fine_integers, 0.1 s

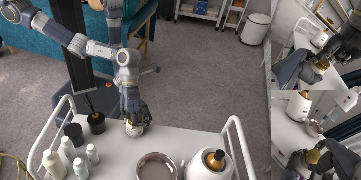R 608 125 673, 0 0 -100, 96 -27 0, 51, tips 23 12 125, 24 79 125, 6 77 125, -10 43 56, -22 42 51. L 603 124 636, 78 -58 -25, -60 -80 -1, 61, tips 16 -13 124, 21 -89 125, 3 -90 125, -12 -88 122, -27 -85 109. Camera 1054 -61 1287, -67 28 -69, 37 93 1
60834,12493,67266,24981,18971,-26,5145,2336,1157,12450,2423,7863,12544,566,7740,12498,-1035,4280,5578,-2165,4153,5112,60292,12444,63604,21057,-7053,16386,6130,1573,-1288,12437,2064,-8861,12520,331,-8976,12487,-1168,-8800,12180,-2706,-8492,10927

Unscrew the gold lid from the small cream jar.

60853,12486,67179,24128,20043,-43,3702,636,5557,11050,2323,5663,12144,766,5940,11998,-1058,4317,5551,-2119,4151,5116,60201,12170,63225,20827,-7243,16202,4663,1688,-6787,10137,1924,-5361,11931,463,-6953,12122,-1020,-7839,12171,-2712,-8496,10925
